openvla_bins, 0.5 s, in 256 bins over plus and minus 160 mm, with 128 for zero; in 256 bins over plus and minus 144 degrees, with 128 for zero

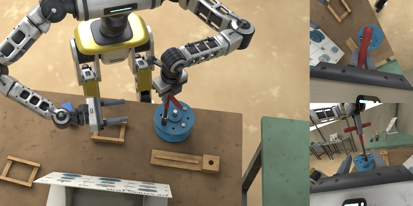R -110 26 1701, 98 -13 15, 19 84 -51, 60. L 44 -19 1680, -6 54 84, 81 -46 35, 18. Base. Camera 2466, 6 -53 -84

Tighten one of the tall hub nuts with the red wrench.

128 128 128 128 128 128 138 129 128 128 128 130 132 0 128 128 128
